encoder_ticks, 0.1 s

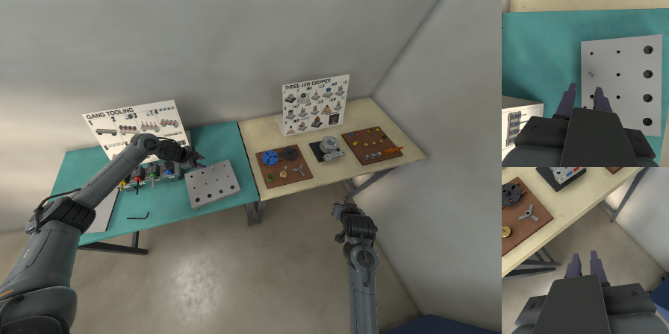R joints -3 12 -3 112 -2 -72 10, 531 -294 984, 61 -11 -79, -4 -99 11, 20. L joints 39 52 -41 79 -61 -16 26, 587 364 974, 39 -27 -88, -87 -43 -25, 36. Torso joints 558. Base. Head 15 60. Camera 225 17 1675, 49 13 -86, 26 -97 0
2015,2182,2011,3320,2030,1234,2157,20,2489,2642,1584,2942,1348,1871,2343,36,558,0,0,2048,2218,2725

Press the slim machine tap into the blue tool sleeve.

2014,2181,2012,3320,2029,1234,2157,20,2543,2566,1594,2820,1284,1909,2420,36,558,0,0,2048,2217,2725
